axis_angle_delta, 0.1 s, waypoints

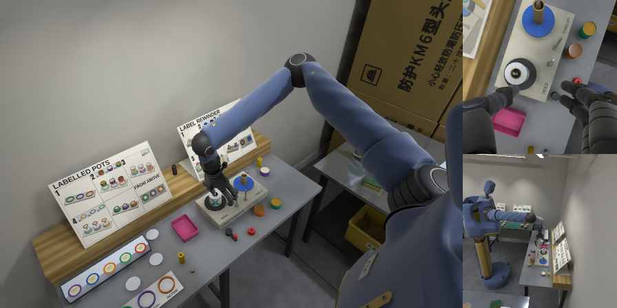R 711 -365 181, -3 -24 -97, -99 10 1, 77, tips 0 -51 176, 15 49 178, -15 50 178. Base. Camera 279 354 1155, 35 -67 -66, -88 -47 0

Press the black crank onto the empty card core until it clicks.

position: -0.8 0.7 -1.0; rotation: 0.13 -0.02 -0.99 13.1; gripper: 7.8; thumb: 0.0 0.0 0.0; index: 0.0 0.0 0.0; middle: 0.0 0.1 0.0
base: 0.0 0.0 0.0
